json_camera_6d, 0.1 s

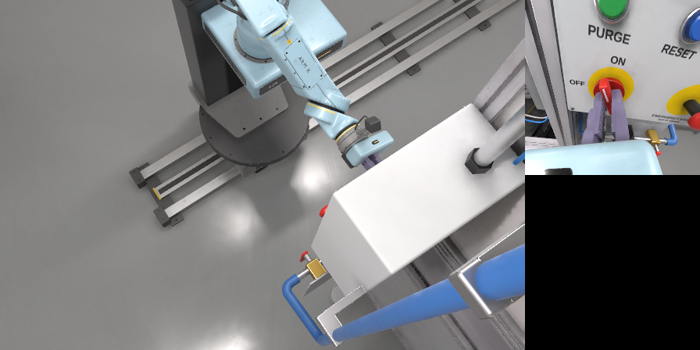R 244 8 1155, 56 79 -26, -76 35 -55, 10. Camera 2297, 0 -31 -95
{"arm": {"position": [0.244, 0.008, 1.155], "rotation": [0.344, -0.508, -0.789, -0.756, 0.349, -0.554], "gripper": 0.010}}

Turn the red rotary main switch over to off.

{"arm": {"position": [0.245, 0.006, 1.154], "rotation": [0.545, -0.586, -0.600, -0.626, 0.192, -0.756], "gripper": 0.000}}
